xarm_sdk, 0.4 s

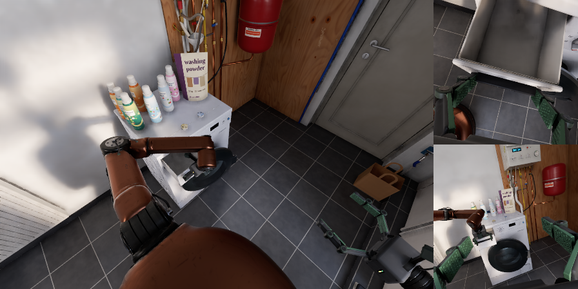R 477 -61 1127, 23 97 -7, 97 -22 6, 138. L 348 488 800, 0 44 -90, 100 0 0, 114. Camera 100 55 1649, 43 45 -79, 72 -69 0
right.set_servo_cartesian([476.6, -61.2, 1127.0, 141.9, -84.9, 115.0])
right.set_gripper_position(850)
left.set_servo_cartesian([347.5, 487.7, 800.2, 179.7, -26.2, 90.4])
left.set_gripper_position(702)

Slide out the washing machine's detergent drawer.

right.set_servo_cartesian([476.5, -61.4, 1127.0, 141.6, -84.9, 115.3])
left.set_servo_cartesian([347.0, 487.0, 799.9, 179.7, -26.2, 90.4])
left.set_gripper_position(809)
